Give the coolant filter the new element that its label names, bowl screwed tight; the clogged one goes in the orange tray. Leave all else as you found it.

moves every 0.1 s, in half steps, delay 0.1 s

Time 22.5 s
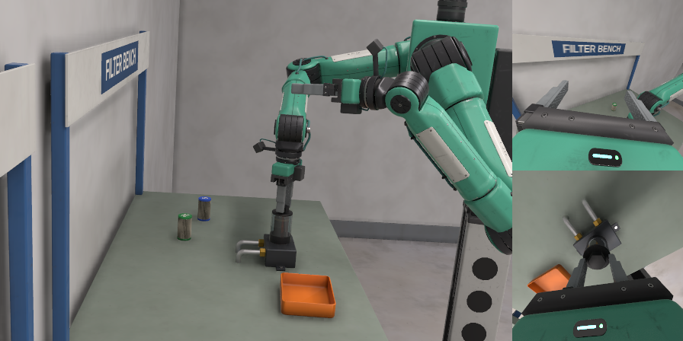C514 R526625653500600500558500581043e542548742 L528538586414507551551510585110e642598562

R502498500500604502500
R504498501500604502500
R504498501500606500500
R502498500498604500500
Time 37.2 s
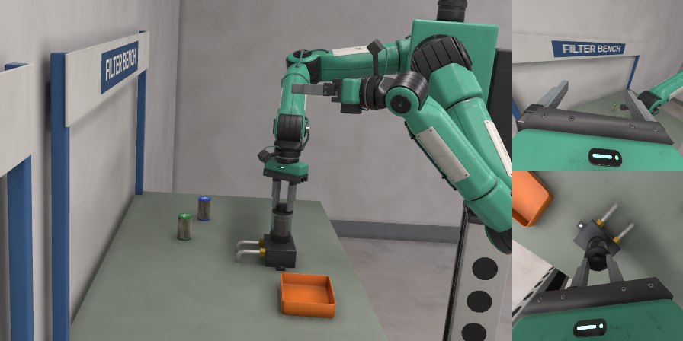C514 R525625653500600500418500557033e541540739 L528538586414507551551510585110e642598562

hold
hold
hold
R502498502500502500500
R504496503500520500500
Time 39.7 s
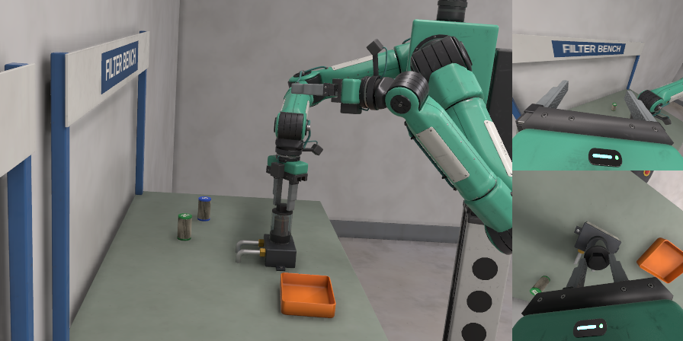C514 R526624653500600500546500411043e546558744 L528538586414507551551510585110e642598562

R502498502500604500500
R504500501500604500500
R502500500500606502500
R502502500500604502500
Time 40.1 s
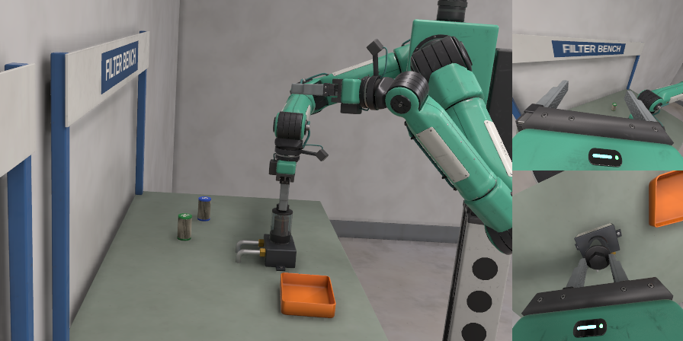C514 R526624654500600500468500405043e548564743 L528538586414507551551510585110e642598562

R502502500500602500500
R502502500500588500500
R504502501500564500500
R504500503500536500500
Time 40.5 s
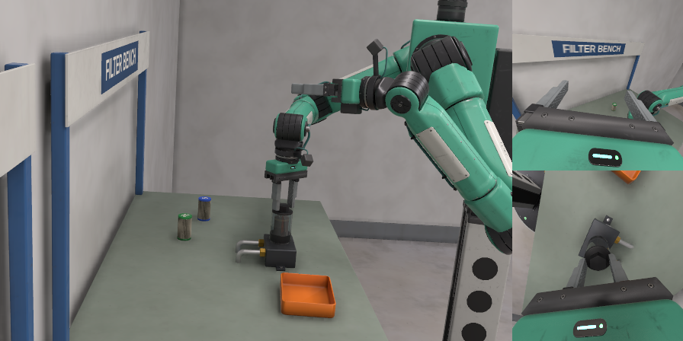C514 R526625653500600500417500444043e551569743 L528538586414507551551510585110e642598562

hold
hold
R502498500500500502460
R502498500500500502460
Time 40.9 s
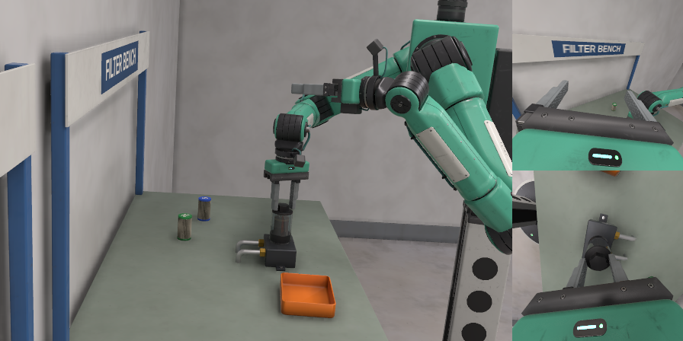C514 R526625654500600500409500458042e552571743 L528538586414507551551510585110e642598562

R504498501500498500466
hold
hold
R504496503500482500500
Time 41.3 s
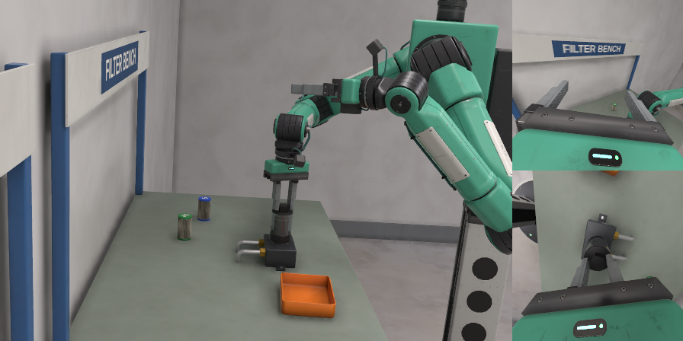C514 R526625653499600500409500458033e552571743 L528538586414507551551510585110e642598562

R504496503500458500500
R504494503500432500500
R504492503500410500500
R504492503502398500500
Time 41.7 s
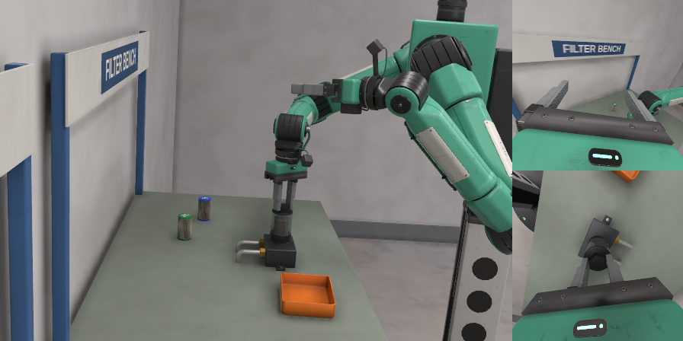C514 R526625653499600500432499426033e549566744 L528538586414507551551509585110e642598562

R504492503502396500500
R504490503502396500500
R504490503502394500500
R504492503502394500500
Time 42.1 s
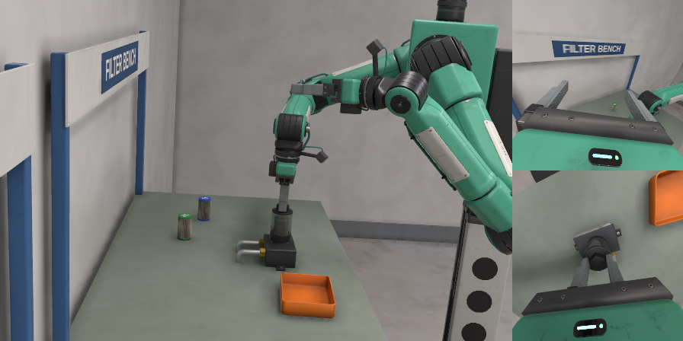C514 R526625653500600499496499400033e547561744 L528538586414507551551510585110e642598562

R504492503502396500500
R504492503502396500500
R504492503502394502500
R504492503502396502500
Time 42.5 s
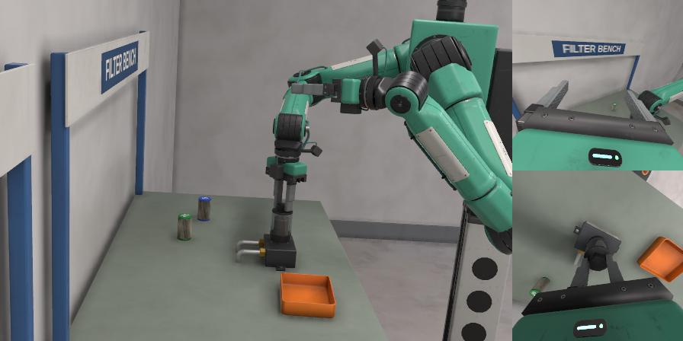C514 R526625653500600499577499436033e544553743 L528538586414507551551510585110e642598562

R504492503502396502500e493480491
R504492503502396502500e495482493
R506492503502394502500
R506492501502396502500
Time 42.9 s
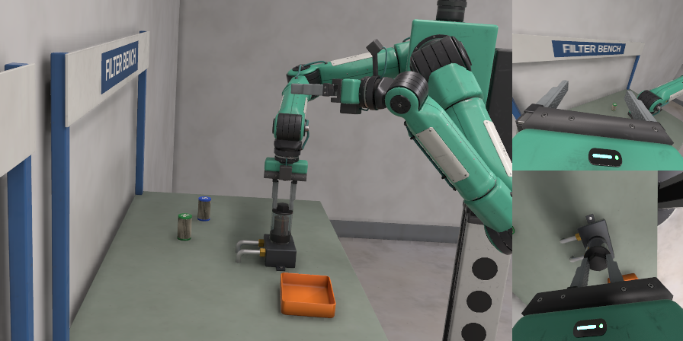C514 R526625653501600500599499510033e543549742 L528538586414507551551509585110e642598562

R506492503502396502500
R506492503500394502500
R506492503500396502500
R506492503500396502500
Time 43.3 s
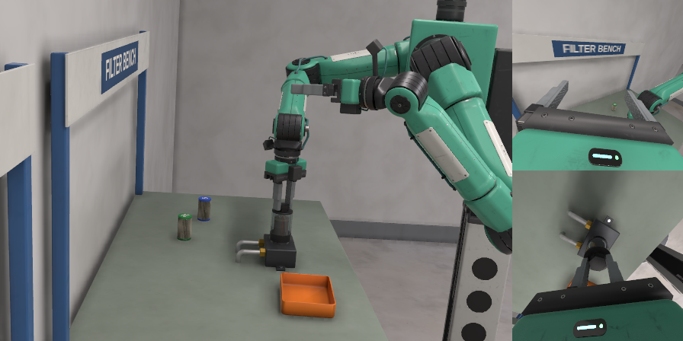C514 R526625653500600500569500572033e542545742 L528539586414507551551509585110e642598562

R506492503500394500500
R506492503500394500500
R508490503500396500500
R506492503500396500500
